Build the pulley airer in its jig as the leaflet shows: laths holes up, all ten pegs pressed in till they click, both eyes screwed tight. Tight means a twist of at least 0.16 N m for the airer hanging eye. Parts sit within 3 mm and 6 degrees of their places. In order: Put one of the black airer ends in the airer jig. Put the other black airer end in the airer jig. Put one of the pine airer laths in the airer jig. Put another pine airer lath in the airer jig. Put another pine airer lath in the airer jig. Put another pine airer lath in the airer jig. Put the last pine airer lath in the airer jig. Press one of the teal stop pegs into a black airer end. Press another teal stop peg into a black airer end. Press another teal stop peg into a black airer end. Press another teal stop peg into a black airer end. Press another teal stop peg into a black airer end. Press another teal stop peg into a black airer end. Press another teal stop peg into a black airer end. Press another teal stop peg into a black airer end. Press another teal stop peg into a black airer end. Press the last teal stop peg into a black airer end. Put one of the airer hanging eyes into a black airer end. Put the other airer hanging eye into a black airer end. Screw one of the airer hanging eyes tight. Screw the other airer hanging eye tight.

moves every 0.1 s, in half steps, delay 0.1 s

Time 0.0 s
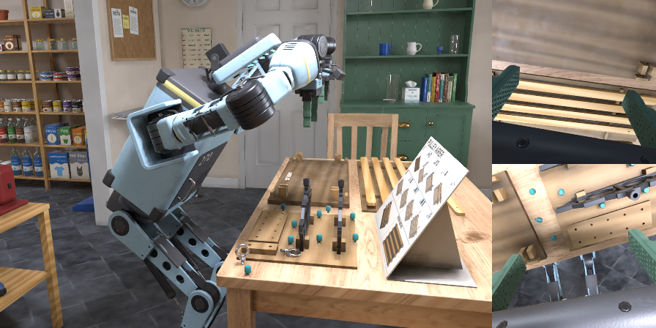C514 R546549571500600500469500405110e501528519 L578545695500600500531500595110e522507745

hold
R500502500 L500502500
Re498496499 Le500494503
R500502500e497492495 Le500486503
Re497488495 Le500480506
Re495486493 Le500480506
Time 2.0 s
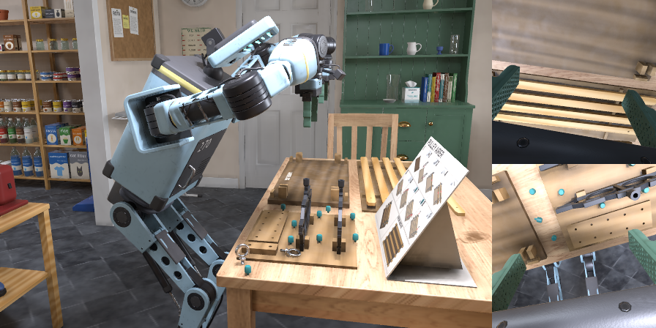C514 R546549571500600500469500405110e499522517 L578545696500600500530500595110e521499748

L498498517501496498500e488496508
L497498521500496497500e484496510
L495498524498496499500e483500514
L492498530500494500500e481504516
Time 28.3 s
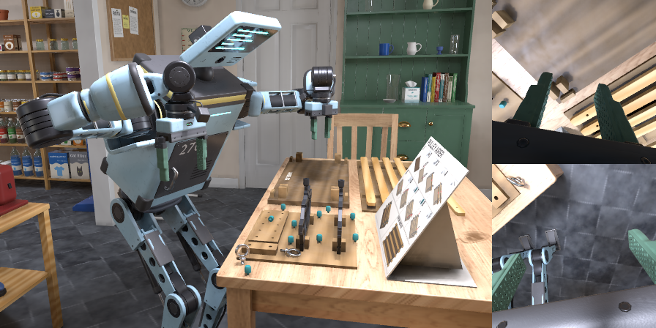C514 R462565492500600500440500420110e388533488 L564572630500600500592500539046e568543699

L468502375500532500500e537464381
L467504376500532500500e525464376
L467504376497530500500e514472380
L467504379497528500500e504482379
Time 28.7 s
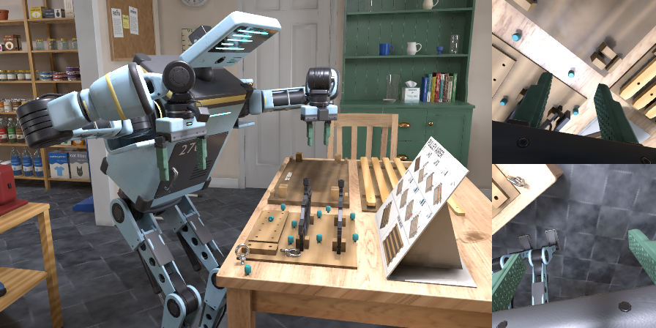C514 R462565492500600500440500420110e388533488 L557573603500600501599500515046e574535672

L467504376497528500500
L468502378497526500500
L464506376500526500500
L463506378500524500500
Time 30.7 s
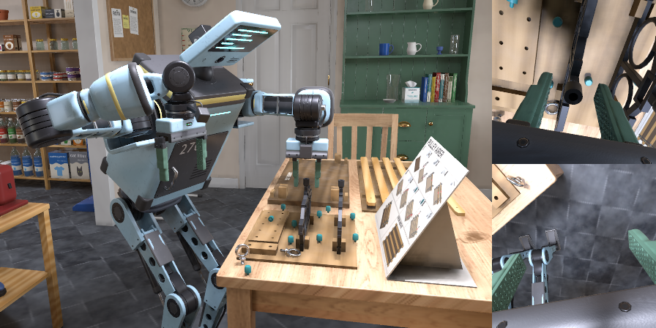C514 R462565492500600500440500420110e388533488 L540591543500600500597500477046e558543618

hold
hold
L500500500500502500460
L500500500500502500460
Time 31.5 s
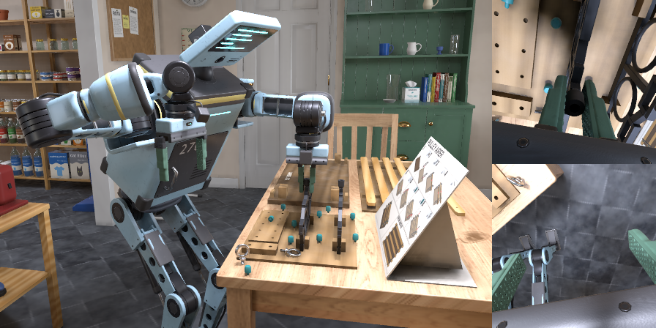C514 R462565492500600500440500420110e388533488 L540592543500600500597500476017e558542618

hold
hold
hold
L500480500
L500458500
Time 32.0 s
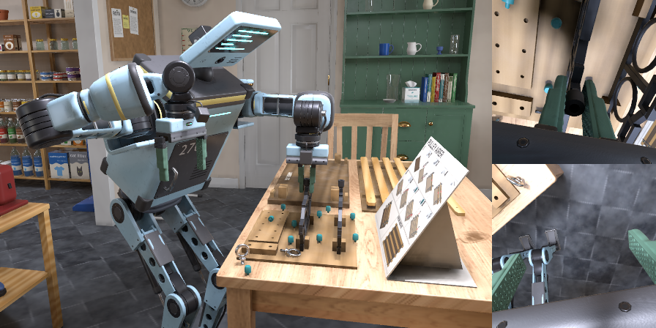C514 R462565492500600500440500420110e388533488 L540592543500600500597500476017e558541618

L503444503
L507446514
L517454541
L526468570
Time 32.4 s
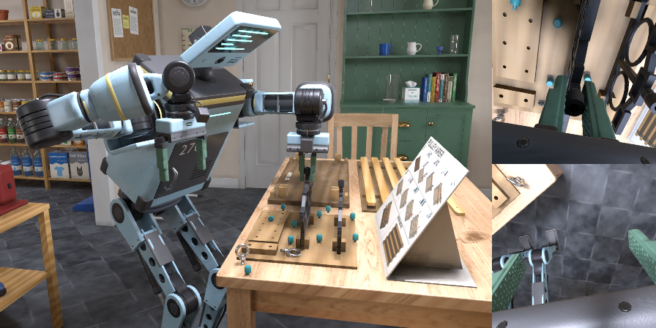C514 R462565492500600500440500420110e388533488 L541582545500600500597500476017e560537621

L534484598e551496591
L537490616e552500611
L539492623e544500617
L537494625e534502619
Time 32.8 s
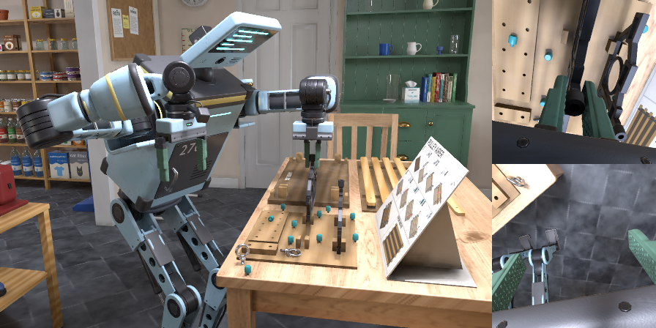C514 R462565492500600500440500420110e388533488 L547579564500600499597500476017e569537637

L533494624e525506624
L535494625e515508629
L533494624e502500626
L532496625
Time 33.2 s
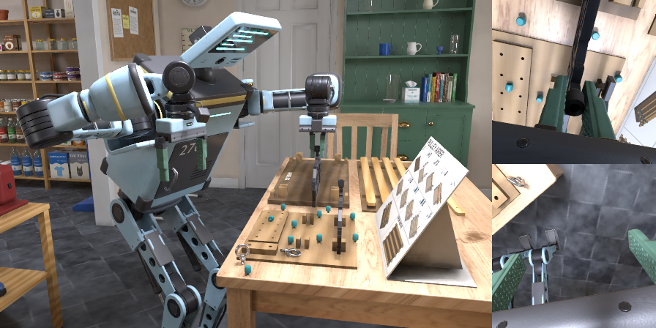C514 R462565492500600500440500420110e388533488 L556578594500600499597500476017e574538672

L529494625
L526494623
L526492623
L526492623
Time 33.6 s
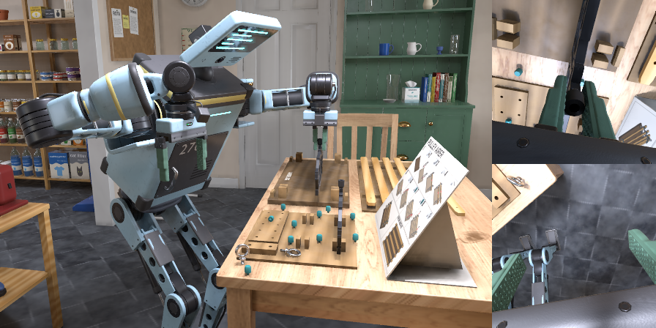C514 R462565492500600500440500420110e388533488 L563577622500600499597500476017e568539700

L525494624
L523496623
L523494623
L523494626
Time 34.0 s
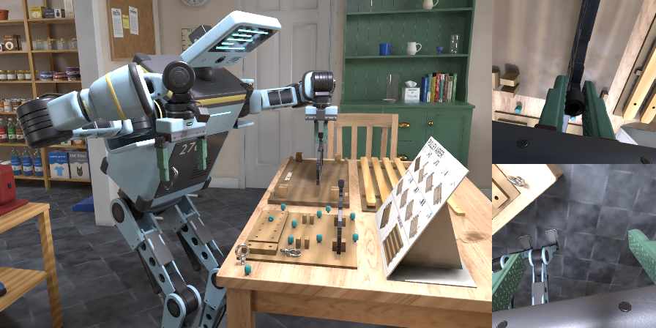C514 R462565492500600500440500420110e388533488 L568577649500600499597500476017e551540726

L521494626e408502582
L519492625e409510569
L519494622e412510556
L519496625
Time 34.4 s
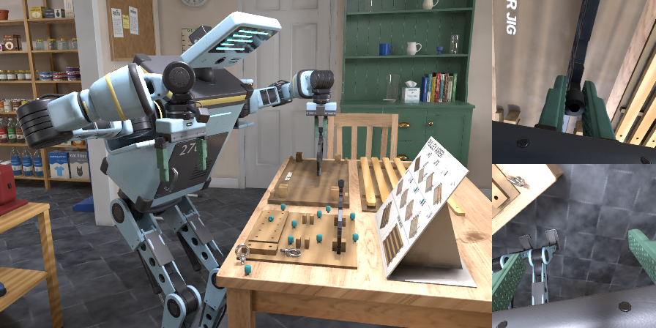C514 R462565492500600500440500420110e388533488 L573576677500600499597500476017e531541741

L518496626e414486539
L515494624e419468530
L515490624
L515490621500496500500e446478514
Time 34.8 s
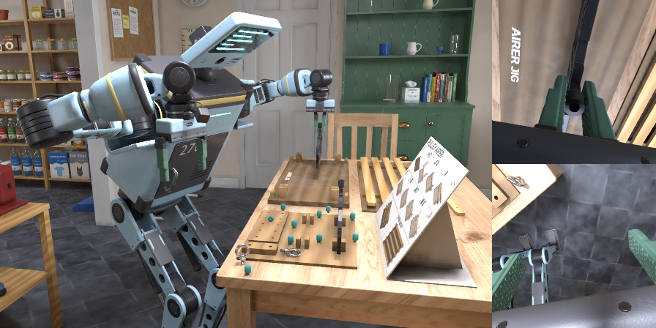C514 R462565492500600500440500420110e388533488 L576576704500600499597500476017e513536748

L513492604500486500500e459472507
L512490584501472498500
L512486566503448500500
L513486556500428500500
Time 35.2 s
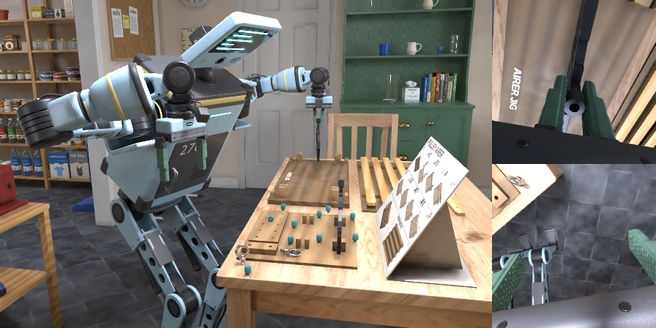C514 R462565492500600500440500420110e388534488 L579574726500600499600500492017e507532749

L511488552500418500500e500496500
L511488552500416500500
L512488547500416500500
L510488546502416501500
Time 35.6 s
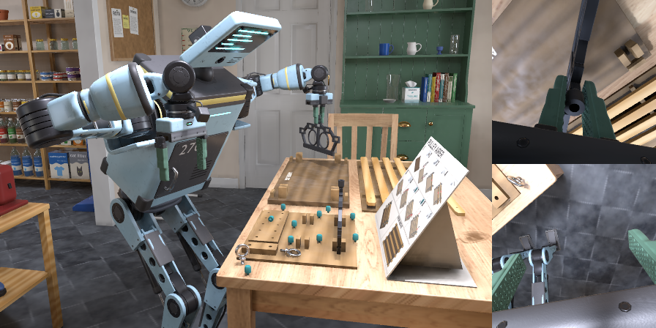C514 R462565492500600500440500420110e388533488 L582572738500600499585500552017e507530749

L512488547502418501500
L512490550501420498500e510498498
L509500548501434498500
L507512541500454500500
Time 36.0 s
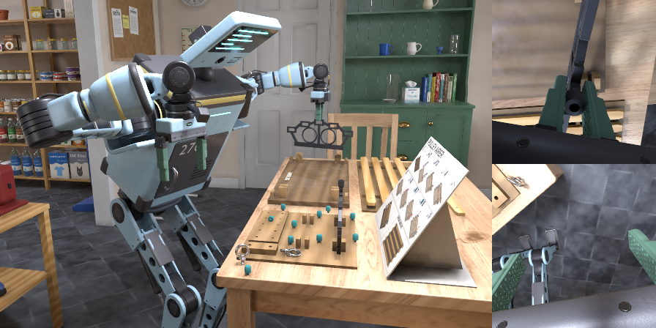C514 R462565492500600500440500420110e388533488 L585571748500600500540500592017e509529748

L506522524500476500500
L501528508500492500500
L499518502
hold
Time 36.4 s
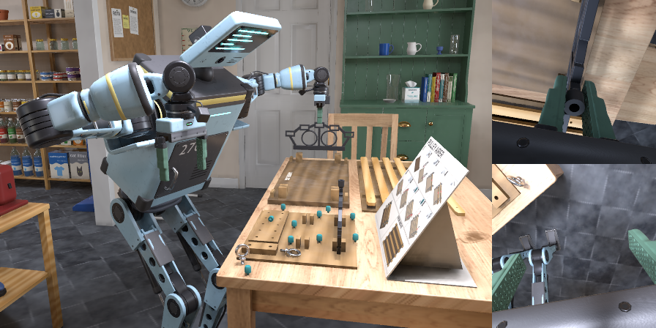C514 R462565492500600500440500420110e388533488 L585576753500600500524500597017e509530748

hold
hold
hold
L498504499500502500500
L498514499
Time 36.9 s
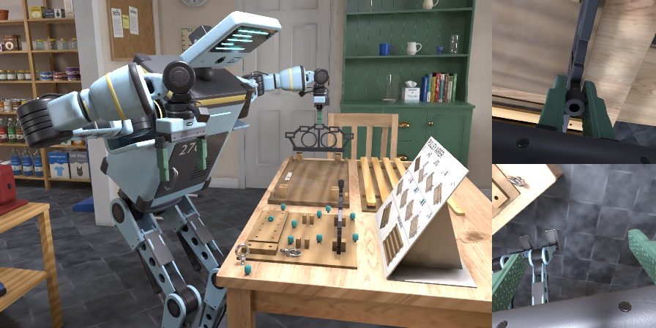C514 R462565492500600500440500420110e388533488 L585577753500600500525500597017e509530749

L498520499500502500500
L498522499
L498526499
L498530499
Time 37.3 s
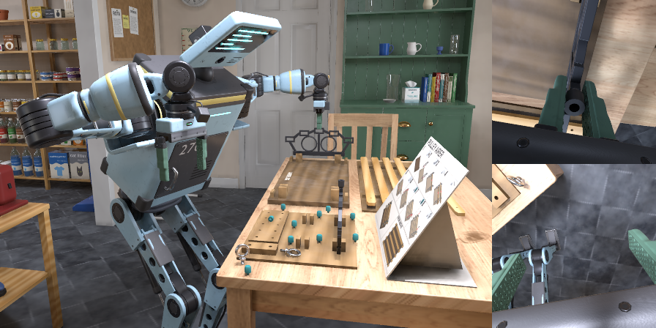C514 R462565492500600500440500420110e388533488 L585583753500600500526500597017e508531749

L498530499
L498526499
L501514498
hold
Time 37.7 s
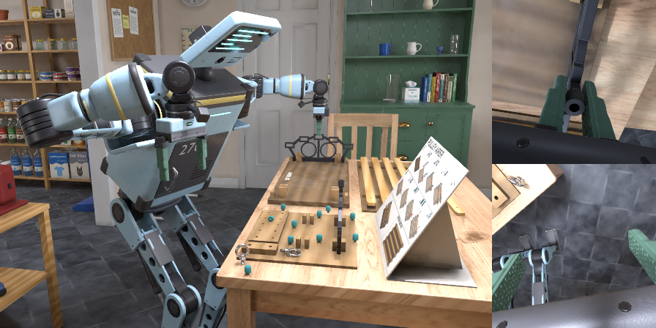C514 R462565492500600500440500420110e388533488 L585589753500600500526500597017e508532749

L498498499
hold
L498502499500500500529
hold
L500500500
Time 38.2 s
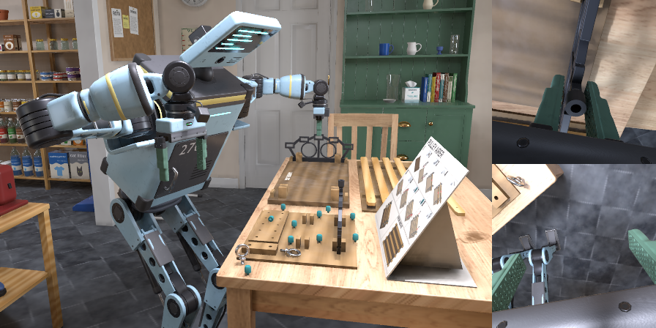C514 R462565492500600500440500420110e388533488 L585589753501600500526499597037e508532749

hold
L500496500
L500484500
L499468502e500502500
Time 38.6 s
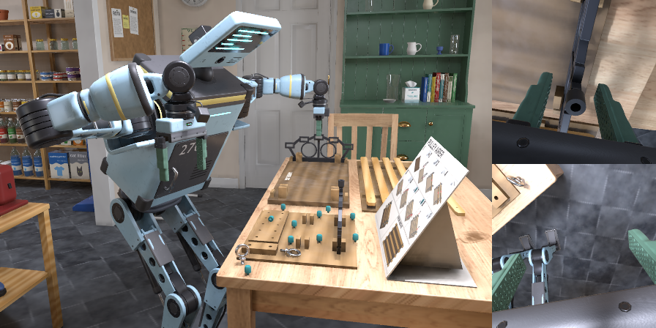C514 R462565492500600500440500420110e388533488 L585588753500600500526500597046e508532749

L500452503
L502444501
L501450498
L500462500
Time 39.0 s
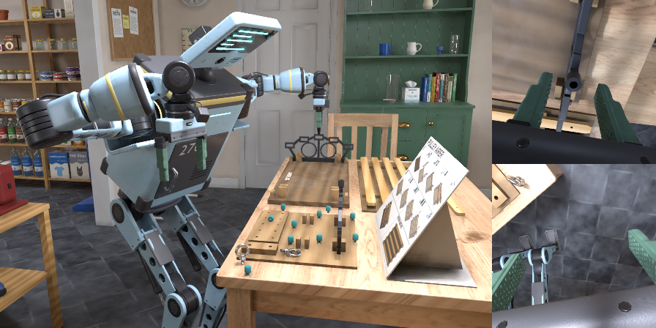C514 R462565492500600500440500420110e388533488 L585576753501600500526500597046e509530748

L500480500
L500494500
hold
hold
B499498500
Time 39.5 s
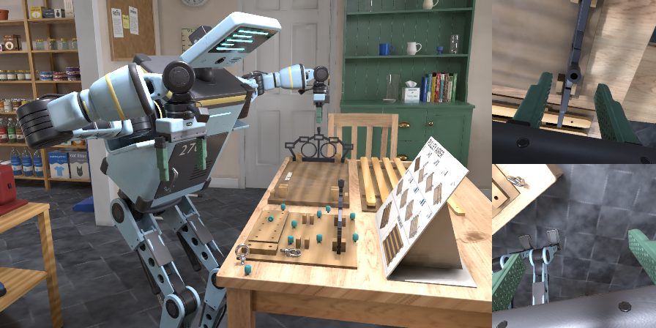C514 R462565492500600500440500420110e388533488 L585574753500600500526500597046e509529748

B496491500
B492483499
B490477499
B489475499
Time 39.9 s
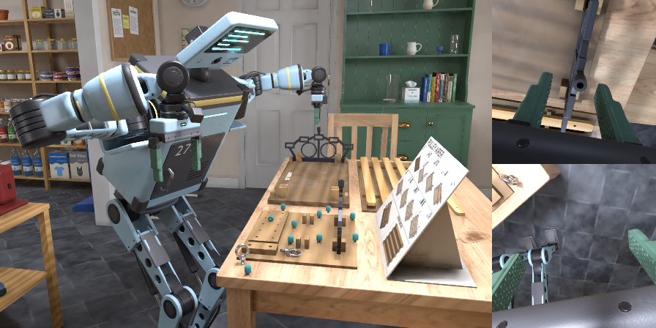C514 R457565490500600500440500420110e385533486 L581574750500600500526500597046e506529746

B490478499
B493485499
B498493499
hold
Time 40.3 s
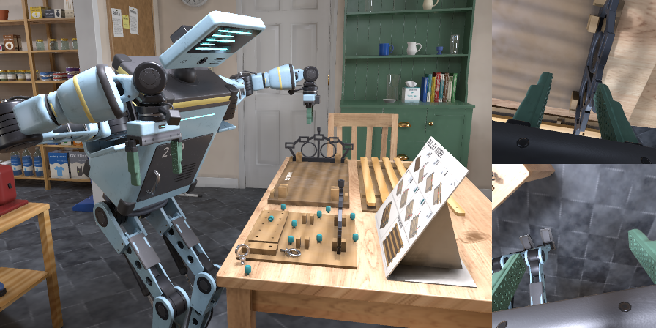C514 R448565485500600500440500420110e375534481 L572573745501600500526500597046e496529741

hold
hold
hold
hold
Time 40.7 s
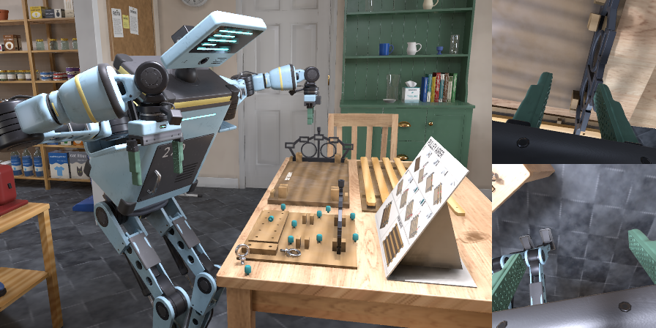C514 R449565485500600500440500420110e375533481 L573574745500600500526500597046e497529741

hold
hold
L498484499
L498468493
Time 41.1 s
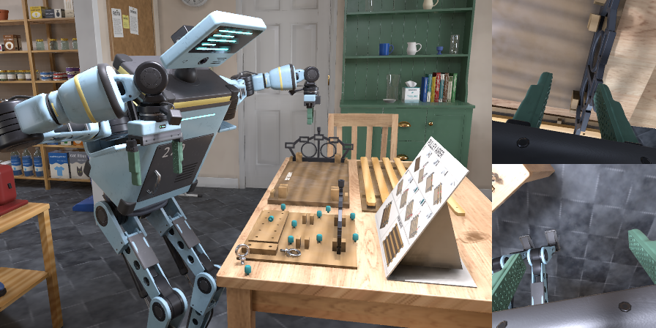C514 R449565485500600500440500420110e375533481 L573572745500600500526500596046e497529741

L499466473500502500500
L500474448500506500500
L497488415500512500500e497482497
L493498391500516500500e501480496
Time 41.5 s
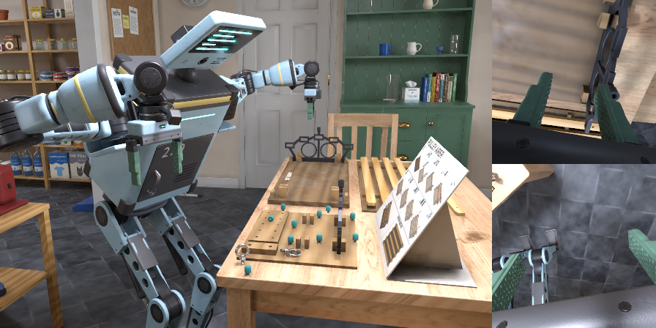C514 R449565485500600500440500420110e375533481 L573567734501600500531499595046e497527740

L493504380499518502500
L495506377499522502500
L494506376500524500500
L494506378500526500500
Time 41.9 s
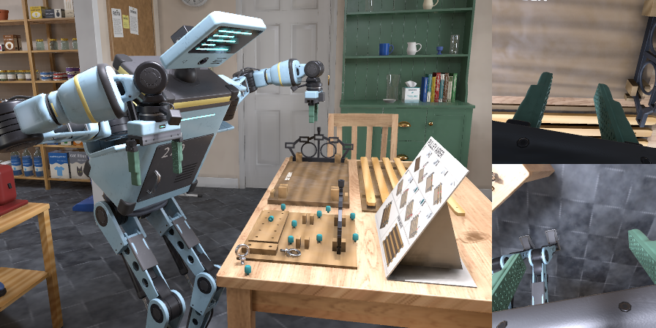C514 R448565485500600500440500420110e375534481 L572568710500600501543499590046e500526739

L494506376497528500500e558522484
L494506376497528500500
L495504374499528502500
L495502377499530502500
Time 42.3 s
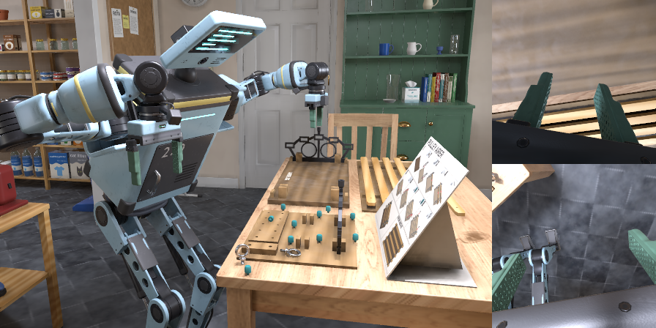C514 R448565485500600500440500420110e375533481 L570569680500600500563499577046e517531733

L494502376500532500500
L492504377500532500500
L494506376499532502500
L494506376499532502500e590544408
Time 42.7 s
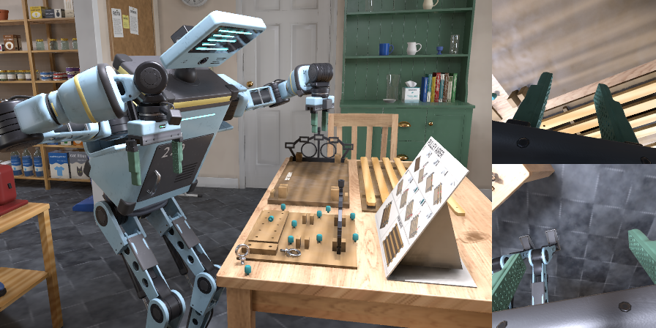C514 R448565485500600500440500420110e375533481 L568570652500600500580500560046e539542718

L495506377498532499500e578528401
L495502377498532499500e568510397
L492504377500532500500e557490401
L494504376500532500500e547468400
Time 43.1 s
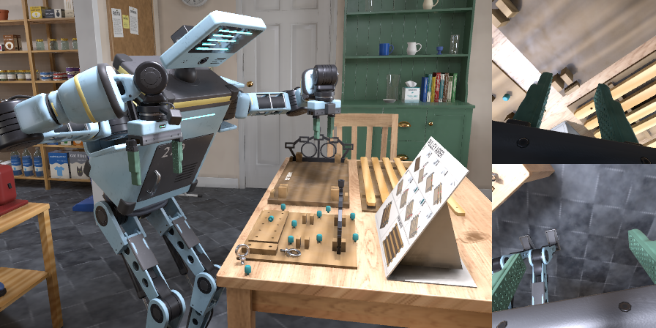C514 R449565485500600500440500420110e375534481 L567571625500600500592500538046e554544695

L494506378500532500500e537460402
L494506378498532499500e529466396
L494506376497530500500e523484388
L495504374497528500500e513474390
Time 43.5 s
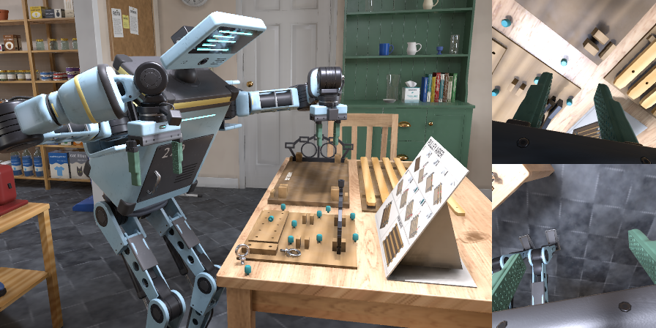C514 R448565485500600500440500420110e375534481 L565572598500600500599500515046e561538672

L495506374499528502500e504474385
L495504374498528499500e496486385
L495506377498526499500e487498383
L495508377497522500500e477496385
